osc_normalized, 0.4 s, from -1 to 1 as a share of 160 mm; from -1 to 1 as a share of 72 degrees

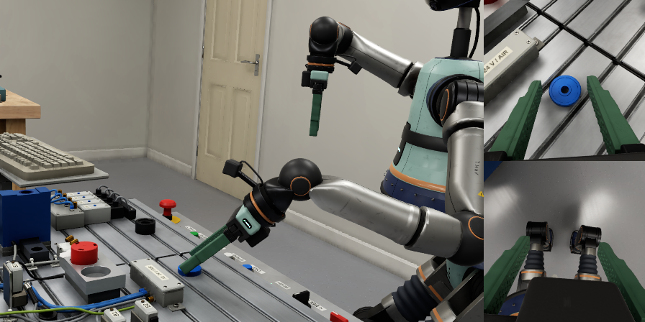R 347 15 195, 0 0 -100, 0 -100 0, 80. L 511 502 25, 72 -1 -69, 0 -100 0, 52. Camera 307 1369 390, 15 -97 -21, -98 -17 7

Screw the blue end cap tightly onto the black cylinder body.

[0.000, 0.000, 0.000, 0.000, 0.000, 0.000, -1.00, 0.005, 0.000, -0.036, 0.000, 0.000, 0.000, -0.30]
